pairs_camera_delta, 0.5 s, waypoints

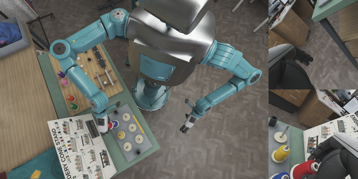R -153 210 735, 3 30 95, -9 95 -30, 30, tips 15 23 124, 21 67 125, 4 68 125. L 357 236 904, 3 31 95, 41 -87 27, 96, tips 15 12 123, 21 -106 124, 4 -106 125. Base. Camera 928, -3 -31 -95

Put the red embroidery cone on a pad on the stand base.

R: position x=+78 y=+86 z=-44 rotation rx=-0.3 ry=+0.0 rz=+0.0 grip=-15 thumb thumb_x=+1 thumb_y=+13 thumb_z=-2 index index_x=-1 index_y=-8 index_z=-2 middle middle_x=+0 middle_y=-4 middle_z=-1 | L: position x=+0 y=+0 z=+0 | base forward=+0 left=+0 turn_left=+0.0
